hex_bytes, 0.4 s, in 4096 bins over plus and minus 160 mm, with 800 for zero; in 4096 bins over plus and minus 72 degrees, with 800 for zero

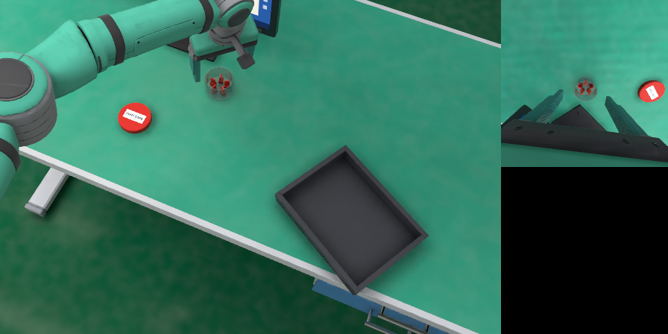R -41 925 675, -7 98 19, -94 0 -35, 104. Camera 1806, 3 91 42, 100 -3 0

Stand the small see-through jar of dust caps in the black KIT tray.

8218359B3800800800300
